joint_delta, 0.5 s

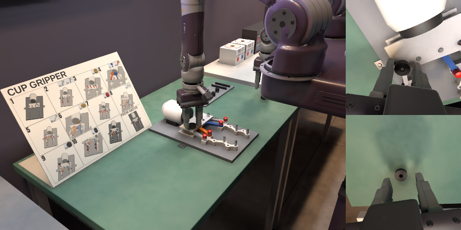R joints 29 29 59 92 -25 0 -103, 303 -325 60, 0 0 -100, 99 16 0, 43. L joints -13 51 23 106 -14 1 -9, 373 115 62, -1 1 -100, -58 -81 0, 34. Torso joints 920. Base. Camera -127 858 571, 54 -69 -47, -79 -61 -2

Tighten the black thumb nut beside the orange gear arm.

L504501498502795500785500 B500500500
